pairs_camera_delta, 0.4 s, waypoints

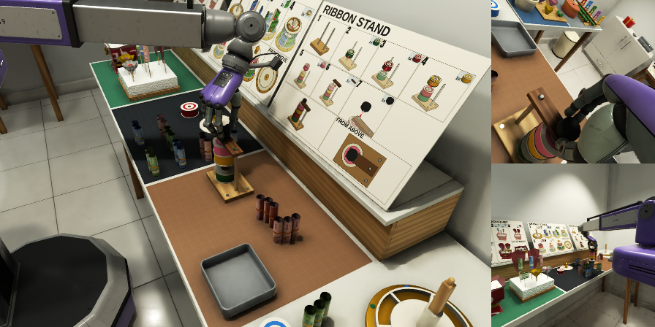R -49 -81 851, 0 79 61, -63 47 -61, 30, tips 15 25 122, 24 70 122, 7 70 123, -8 31 78, -18 32 70. Base. Camera 616, 0 -79 -61

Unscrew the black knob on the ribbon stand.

position x=-1 y=+0 z=+1 rotation rx=+0.0 ry=-41.4 rz=-32.2 grip=+1 thumb thumb_x=+0 thumb_y=-1 thumb_z=+0 index index_x=+0 index_y=-1 index_z=+0 middle middle_x=+0 middle_y=+0 middle_z=+0 ring ring_x=+0 ring_y=+0 ring_z=-1 little little_x=+0 little_y=+0 little_z=+0 | base forward=+0 left=+0 turn_left=+0.0
